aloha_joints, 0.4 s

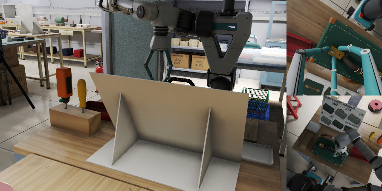R joints 127 57 -115 124 -77 82 150, 400 -184 911, 0 0 -100, -5 100 0, 27, tips 0 -19 199, 18 10 199, -18 9 199. Torso joints 255. Camera 1371 243 1222, -84 -43 -32, -46 89 1
[2.223, 0.992, -2.012, 2.169, -1.336, 1.431, 2.620, 0.16, 0.000, -0.019, 0.199, 0.018, 0.010, 0.199, -0.018, 0.009, 0.199, 0.255]

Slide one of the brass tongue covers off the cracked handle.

[2.237, 0.992, -1.999, 2.164, -1.316, 1.448, 2.616, 0.07, 0.000, -0.007, 0.195, 0.003, 0.002, 0.194, -0.003, 0.003, 0.194, 0.255]
